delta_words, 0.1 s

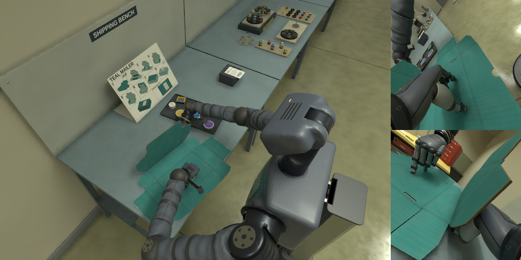R -111 1140 825, -22 92 -32, -52 -39 -76, 0, tips 18 41 105, 19 53 107, 6 44 65, -10 42 58, -22 41 53. L -28 1134 614, -12 99 9, -56 1 -83, 48, tips 13 -2 126, 15 -85 128, 6 -45 63, -10 -43 56, -22 -41 51. Base. Camera 1152, -1 77 63, 100 1 0

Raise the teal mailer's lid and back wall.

R right 2 up 6 near 1 tipnear 1t502515490i503487490m500500499r499500499l501500499 L left 3 down 14 near 4 tipaway 0 close 15t502489501i501504500m500500501r500500500l501500501 B500500500
